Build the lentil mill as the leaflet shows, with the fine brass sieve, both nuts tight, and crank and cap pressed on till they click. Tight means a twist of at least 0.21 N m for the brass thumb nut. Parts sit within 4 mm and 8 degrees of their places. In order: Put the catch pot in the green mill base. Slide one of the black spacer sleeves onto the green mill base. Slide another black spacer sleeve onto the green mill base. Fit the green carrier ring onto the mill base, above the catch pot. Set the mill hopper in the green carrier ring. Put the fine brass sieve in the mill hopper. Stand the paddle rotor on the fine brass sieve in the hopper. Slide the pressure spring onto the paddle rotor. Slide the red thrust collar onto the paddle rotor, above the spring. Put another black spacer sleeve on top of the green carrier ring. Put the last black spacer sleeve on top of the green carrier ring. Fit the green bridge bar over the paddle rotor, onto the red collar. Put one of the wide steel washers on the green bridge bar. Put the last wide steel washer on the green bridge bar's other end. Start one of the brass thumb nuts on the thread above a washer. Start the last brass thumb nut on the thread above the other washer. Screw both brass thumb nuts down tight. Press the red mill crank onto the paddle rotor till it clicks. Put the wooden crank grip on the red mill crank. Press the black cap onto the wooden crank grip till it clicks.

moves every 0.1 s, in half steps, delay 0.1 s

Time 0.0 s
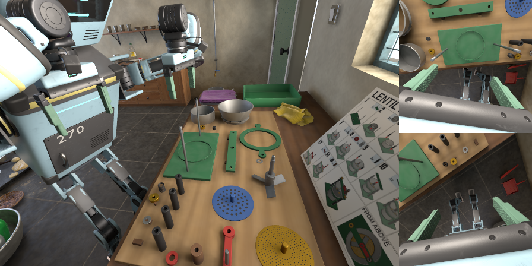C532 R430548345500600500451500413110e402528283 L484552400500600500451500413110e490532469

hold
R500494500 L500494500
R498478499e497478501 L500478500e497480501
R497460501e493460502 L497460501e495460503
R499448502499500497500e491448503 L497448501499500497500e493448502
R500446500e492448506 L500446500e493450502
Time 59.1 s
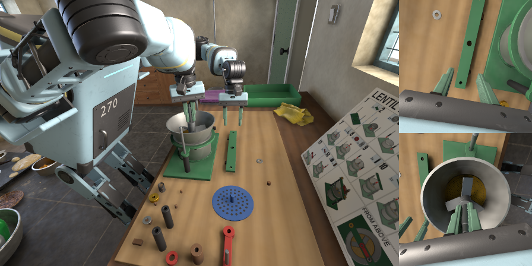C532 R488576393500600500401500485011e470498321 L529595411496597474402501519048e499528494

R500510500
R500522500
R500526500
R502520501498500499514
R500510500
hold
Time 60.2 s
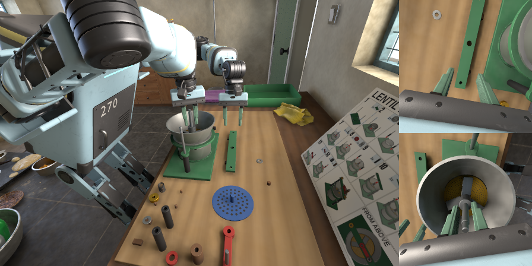C532 R488580393500600499401500485025e471500322 L529595411496597474402501519048e499528494

R508444456
R511446434e463472440
R514450418
R515454408
R514458410
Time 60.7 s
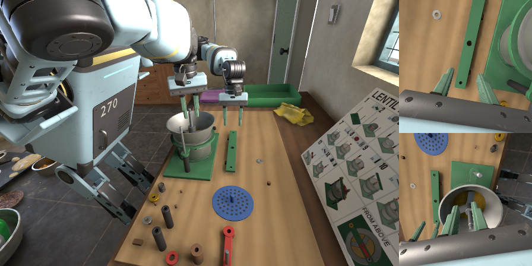C532 R490565377501600499401501485025e463494310 L529595411496597474402501519048e499528494

R508466423500500500500
R503476438
R493494456
R483512469500500500511e479504474
R470536476e483510476
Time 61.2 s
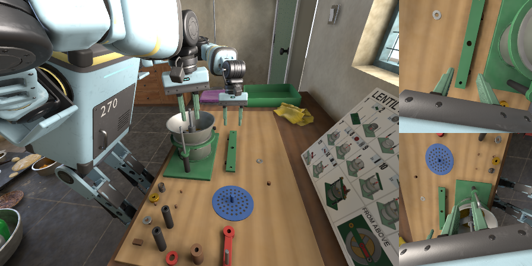C532 R491559360501600500401501484027e453495294 L529595411496597474402501519048e499528494

R461556477e484520472
R454574475e486532470
R449584475e488538471
R449586477e490538474
R446590478e491540476
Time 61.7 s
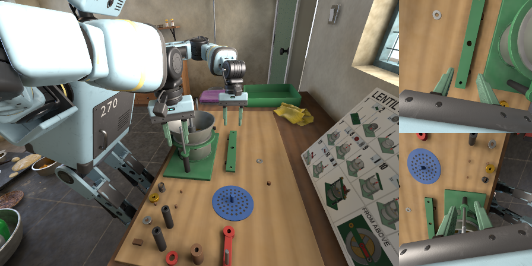C532 R479577353501600500401501485036e448501287 L529595411496597474402501519048e499528494

R448588479
R448586479
R454576481
R461568483
R471552486
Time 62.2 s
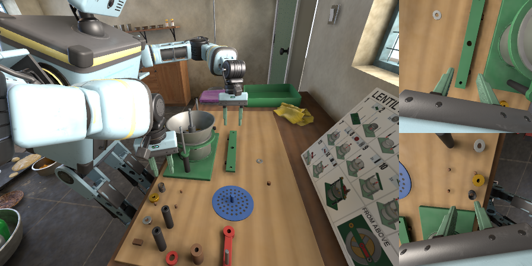C532 R466599348501600500401501485036e446513280 L529595411496597474402501519048e499528494

R480534491e497514495
R489516494e499506502
hold
R500502500
hold
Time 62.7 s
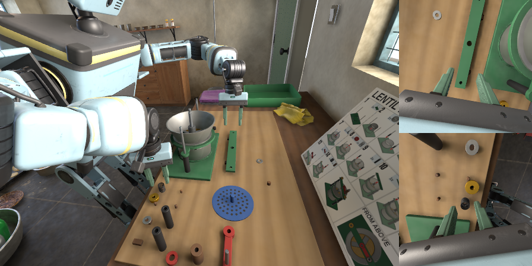C532 R462605346501600500401501485036e445517279 L529595411496597474402501519048e499528494

R500502500
R500514500499498502500
R500528500e508526502
R499532502e505534497
R500526500e499534496
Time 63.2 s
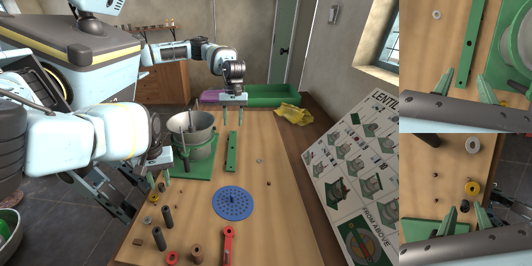C532 R462610347500600500401500484036e446520279 L529595411496597474402501519048e499528494

R500514500
R500506500
hold
R500500500500500500464
hold
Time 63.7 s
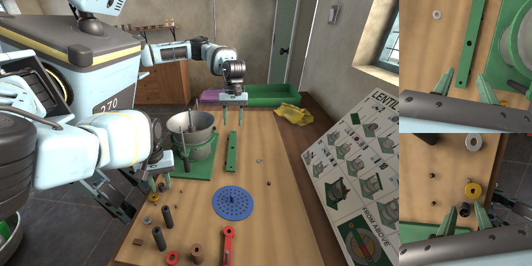C532 R462612347500600500401500484036e446525279 L529595411496597474402501519048e499528494

hold
hold
R500496500
R500480500
R500460500
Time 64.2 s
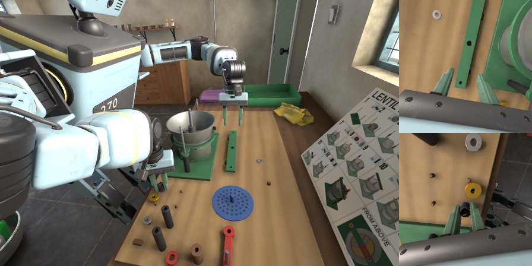C532 R462612347500600500401500484020e446525279 L529595411496597474402501519048e499528494

R502434501
R502416501
R501412503e482446496
R504414508e489446503 Le499500502
R514414523e503446516
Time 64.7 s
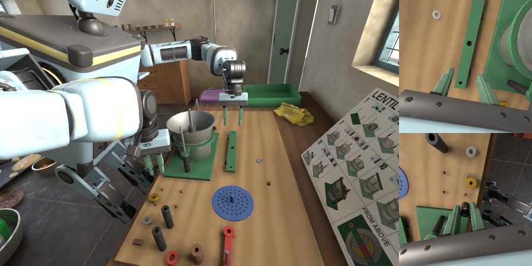C532 R462592347500600500401500484020e442515277 L529595411496597474402501519048e499528494

R523412541e521446532
R528414551e530444543
R532416557
R532422557
R532426557
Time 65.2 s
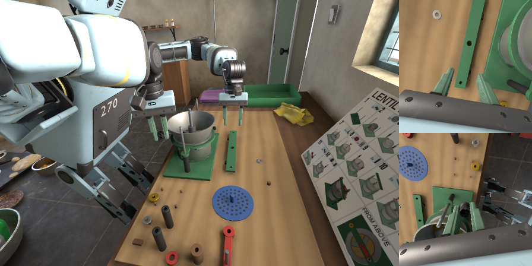C532 R469569359500600499401500484020e446500285 L529595411496597474402501519048e499528494

R528440551
R524458543
R521478540e521480538
R523494541e524486541
R530506556e535492553
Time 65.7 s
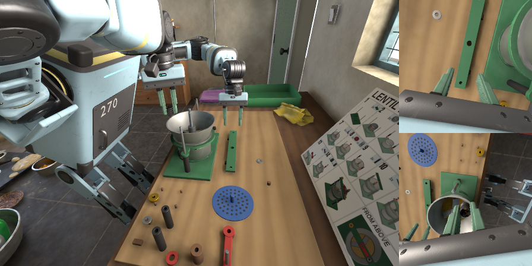C532 R476557371500600499401500484020e454492297 L529595411496597474402501519048e499528494

R538512571
R541514576
R538514571
R529510553
R521508534
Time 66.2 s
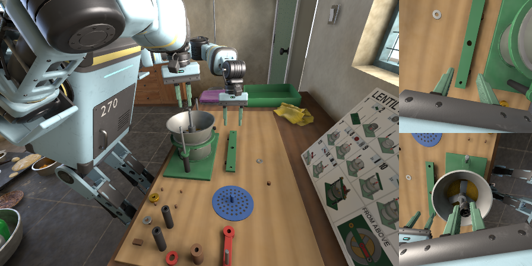C532 R486560389499600499401499484020e465492315 L529595411496597474402501519048e499528494

R510504516
hold
R500500500
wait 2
R500502500
R500506500
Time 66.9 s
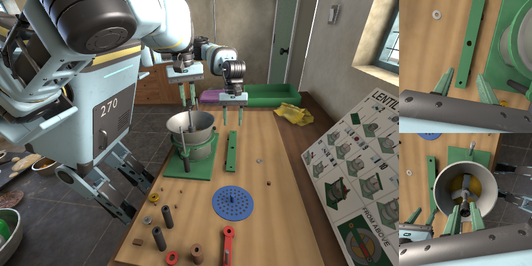C532 R488561393500600500401500484020e467493320 L529595411496597474402501519048e499528494

R500510500
R500510500
R500510500
R500510500
R500510500
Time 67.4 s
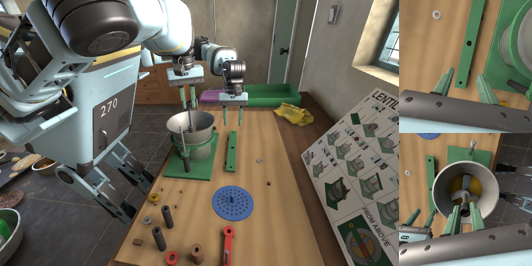C532 R488563393500600500401500484020e468494320 L529595411496597474402501519048e499528494

R500510500
R500510500
R500510500
R500510500
R500508500
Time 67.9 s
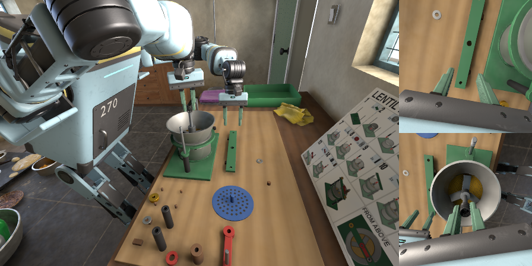C532 R488566393500600500401500484020e468496320 L529595411496597474402501519048e499528494

R502506501
Re499494504
R500500500
hold
hold
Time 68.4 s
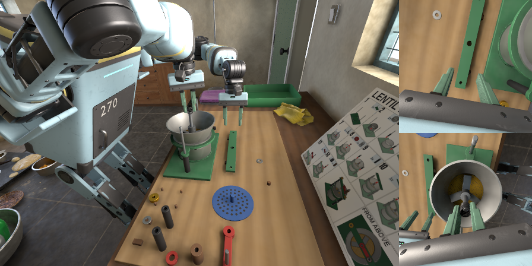C532 R488567393500600500401500484020e468495320 L529595411496597474402501519048e499528494

hold
R500518500
R500538500
R498550499
R498550499
R500540500
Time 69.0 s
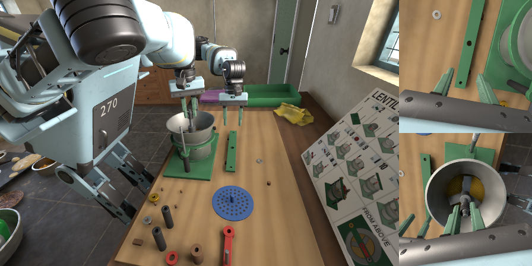C532 R488573393500600500401500484020e470499320 L529595411496597474402501519048e499528494

R500528500500500500514
R500514500500500500512
hold
hold
R500496500
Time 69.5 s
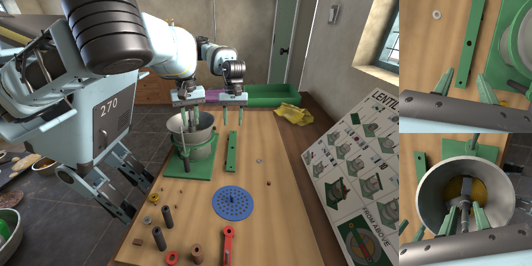C532 R488580393500600500401500484032e471502321 L529595411496597474402501519048e499528494

R501482498
R502466494
R507462479
R513466460500498500500
R522478431e472490443
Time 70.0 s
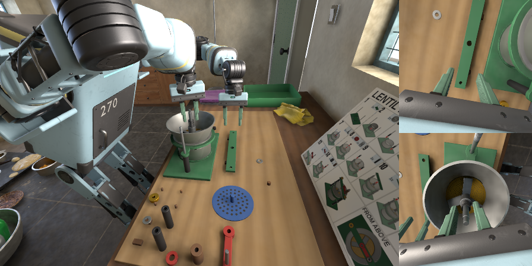C532 R488574391500600500401500484032e470500319 L529595411496597474402501519048e499528494

R529488411500496500500e466498430
R532496399500496500500e462508423
R531500397500496500500e461518425
R527500395500496500500e458516430
R522502394e452514432
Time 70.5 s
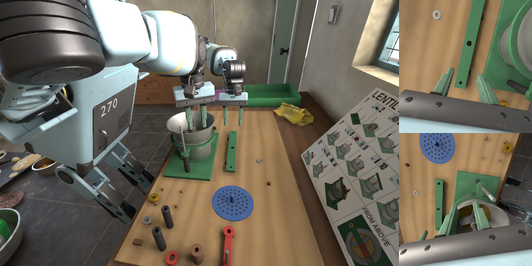C532 R495571368500600500402500480032e460500300 L529595411496597474402501519048e499528494

R512498392498496499500e447512435
R499498392498496499511e441514435
R482500393500496500500e430516431
R471500394500496500500e424516436
R463498400498496499500
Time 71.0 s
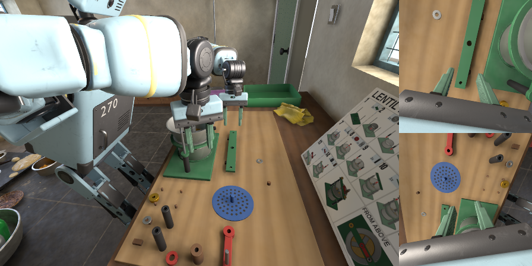C532 R496571339500600500403500477043e445505282 L529595411496597474402501519048e499528494

R457500400497496501500
R454500401500496500500
R453506403500496500500
R457518406e415532464
R462534416499496502500e428528475
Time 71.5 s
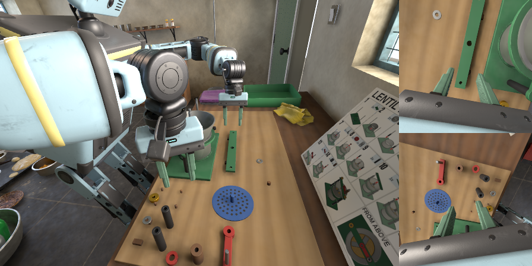C532 R486571315501600500404501474043e422512268 L529595411496597474402501519048e499528494

R470558436499494502500
R479578455
R489596475498496499500
R497602491498496499500
R498598499500496500500
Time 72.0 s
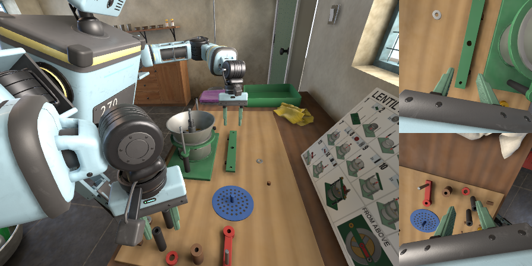C532 R478588296500600500405500469043e409521263 L529595411496597474402501519048e499528494

R499588502e518512502
R500566500500498500500e520512504
R501542498e508512501
R500522500e504512501
Re500506500
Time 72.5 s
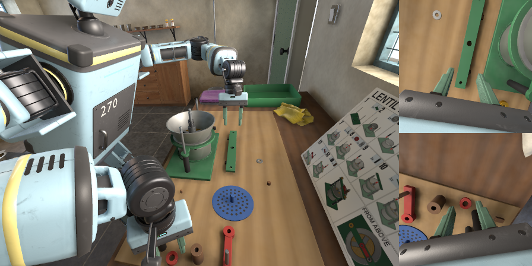C532 R478608296500600500406500467043e414525264 L529595411496597474402501519048e499528494

hold
hold
R500508500
R499520502
R499524502
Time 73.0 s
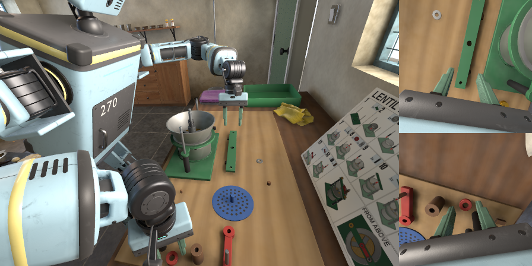C532 R478610296500600500406500467043e414526264 L529595411496597474402501519048e499528494

R500518500
R500510500
hold
hold
R500500500501500498460
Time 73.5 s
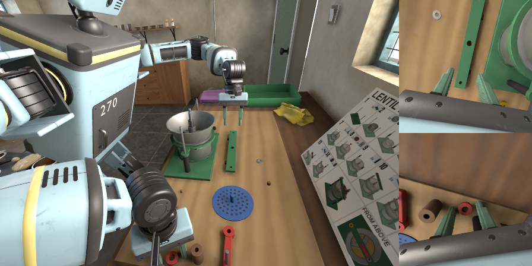C532 R478614296500600500406500467043e415528264 L529595411496597474402501519048e499528494

R500500500501500498460
R500500500500500500464
hold
R500496500
R499480502
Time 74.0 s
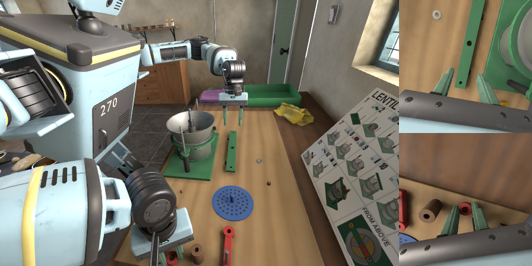C532 R478614296500600500406500467027e415528264 L529595411496597474402501519048e499528494

R499458502
R500434500
R501416498
R502404501
R502404501e488474498
